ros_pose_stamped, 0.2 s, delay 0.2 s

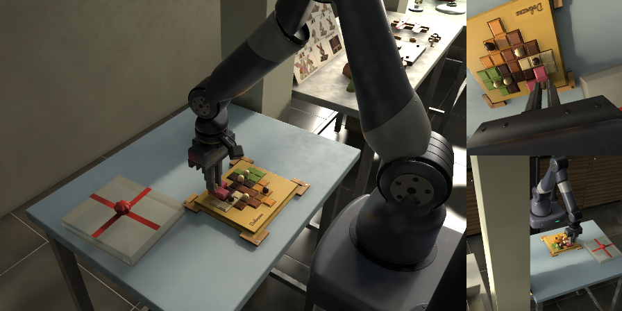R 450 70 46, 0 0 -100, 0 100 0, 13. Base. Camera 2 622 660, 46 -65 -60, -81 -58 0
pose: {position: {x: 0.4500, y: 0.0697, z: 0.0465}, orientation: {x: -0.001, y: -1.000, z: 0.001, w: 0.000}}
gripper: {position: 0.0129}
base: {forward: 0.0000, left: 0.0000, turn_left: 0.000}

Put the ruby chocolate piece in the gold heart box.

pose: {position: {x: 0.4522, y: 0.0675, z: 0.0438}, orientation: {x: -0.001, y: -1.000, z: 0.001, w: 0.000}}
gripper: {position: 0.0092}
